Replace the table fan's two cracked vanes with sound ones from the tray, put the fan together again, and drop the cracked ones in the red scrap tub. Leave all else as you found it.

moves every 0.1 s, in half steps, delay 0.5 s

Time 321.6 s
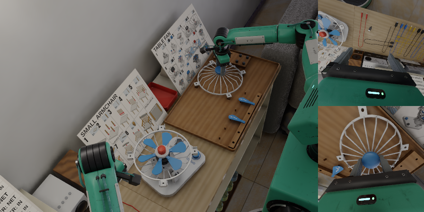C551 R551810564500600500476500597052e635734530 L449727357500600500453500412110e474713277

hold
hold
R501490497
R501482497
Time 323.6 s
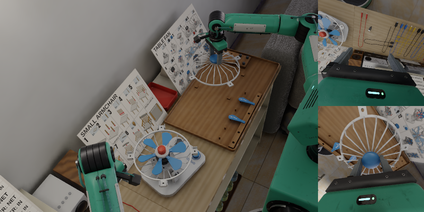C551 R540774545500600501451499587052e632725531 L449727357500600500453500412110e473713277

R466456432500480500500
R465458430500480500500
R464464429500480500500e448478497
R464474429500482500500
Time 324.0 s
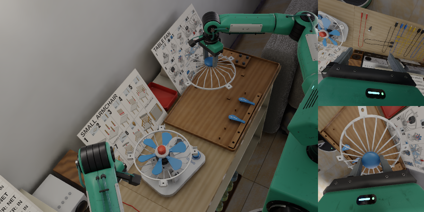C551 R533765531499600500440499580052e625723531 L449727357500600500453500412110e474713277

R463484427500482500500
R462492425500480500500
R459494424498478501500
R460496422498478501500e437486486
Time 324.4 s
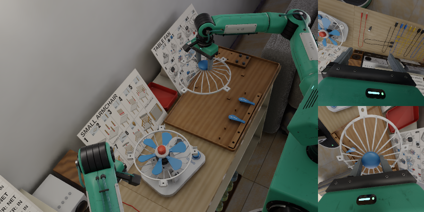C551 R525757517500600501429499570052e616719531 L449727357500600500453500412110e474713277

R460496422500480500500
R462494425500480500500
R461496423500480500500
R461498423500480500500
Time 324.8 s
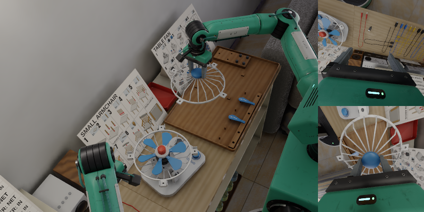C551 R516755501500600500419499559052e604716529 L449727357500600500453500412110e474712277

R461500423500480500500
R461498423498480501500
R461498423498480501500e433490467
R461498423498478501500
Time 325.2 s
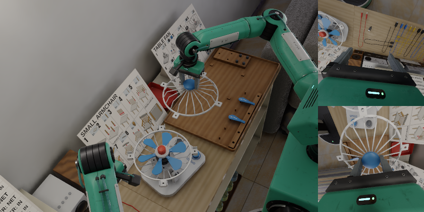C551 R507754485500600500411500546052e590714525 L449727357500600500453500412110e474713277

R462496425501478502500
R462496425501480502500
R462496425500480500500
R461498423498480501500
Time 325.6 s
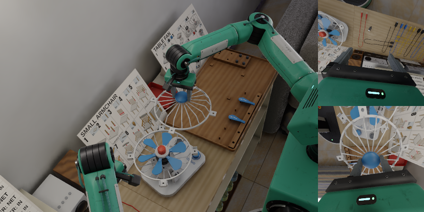C551 R499755471500600500406500534052e579713521 L449727357500600500453500412110e474713277

R463498422498480501500
R465498426501480502500
R468500431501480502500
R471506441498482501500e457498453
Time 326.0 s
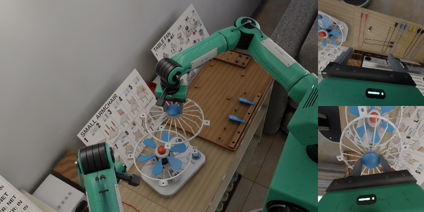C551 R490754453500600500401500517052e562711510 L449727357500600500453500412110e474713277

R481518458498488501500
R488528475
R496536489500498500500
R501538497
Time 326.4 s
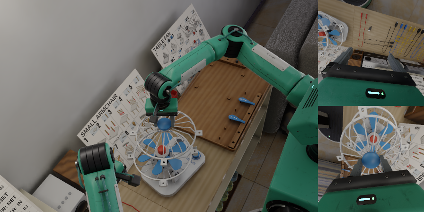C551 R482754438500600501400500504052e552711502 L449727357500600500453500412110e474713277

R503534501
R504528502
R503520501
R503512501
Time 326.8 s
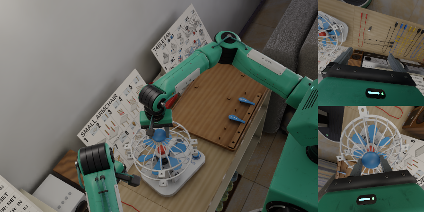C551 R478760430500600500400500496052e545712494 L449727357500600500453500412110e474713277

R503504501
hold
hold
hold
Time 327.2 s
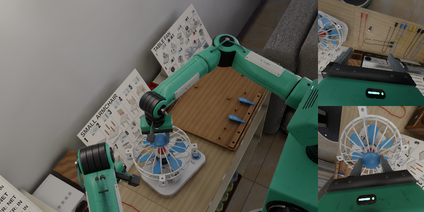C551 R477767430500600500400500496052e545716495 L449727357500600500453500412110e474713277

hold
R504498502
R505498504
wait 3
R504500500
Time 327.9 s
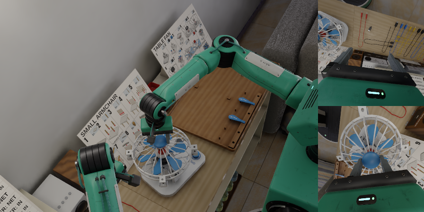C551 R477768430500600500400500496052e545716495 L449727357500600500453500412110e474713277

R503502501
R503506501
R503508501
R504512500
R504514500
R503514501
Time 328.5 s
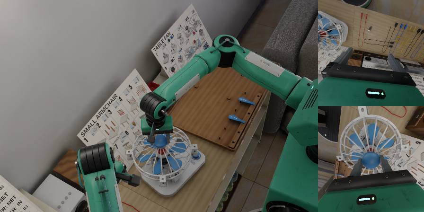C551 R478768430500600500400500496052e545717495 L449727357500600500453500412110e474713277

R503510501
R503506501
R503504501
hold
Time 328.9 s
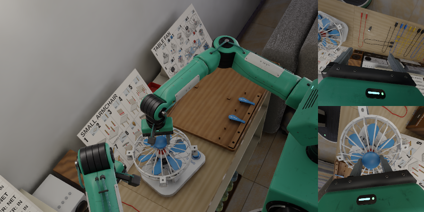C551 R478770430500600500400500496052e545718495 L449727357500600500453500412110e474713277

hold
hold
R503498501
R503500501
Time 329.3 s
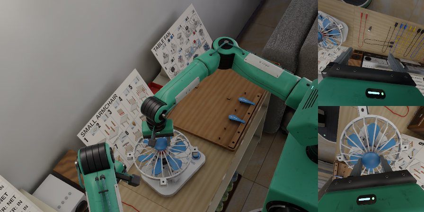C551 R478773430500600500400500496052e545719495 L449727357500600500453500412110e474713277

R503502501
R503502501
R503502501
R503502501
R503502501
hold
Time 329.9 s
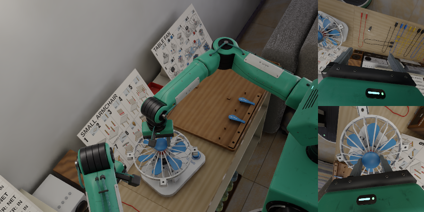C551 R478774430500600500400500496052e545720495 L449727357500600500453500412110e474713277

R503502501
hold
hold
R503502501500500500514
